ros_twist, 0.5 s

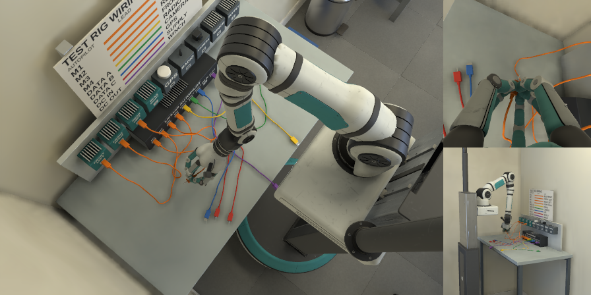R 403 275 973, 22 71 -67, 80 -53 -29, 6, tips 0 -10 142, 6 -2 140, 6 8 141, -3 14 144, -11 -11 143. Base. Camera 192 420 2126, 16 -24 -96, -79 -61 2

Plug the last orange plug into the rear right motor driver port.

twist: {linear: {x: 0.148, y: -0.171, z: 0.112}, angular: {x: 0.13, y: -0.15, z: -0.93}}
gripper: {position: 0.007}
thumb: {thumb_x: 0.000, thumb_y: 0.000, thumb_z: 0.000}
index: {index_x: 0.000, index_y: 0.000, index_z: 0.000}
middle: {middle_x: 0.000, middle_y: 0.000, middle_z: 0.000}
ring: {ring_x: 0.000, ring_y: 0.000, ring_z: 0.000}
little: {little_x: 0.000, little_y: 0.000, little_z: 0.000}
cmd_vel: {linear: {x: 0.000, y: 0.000}, angular: {z: 0.000}}
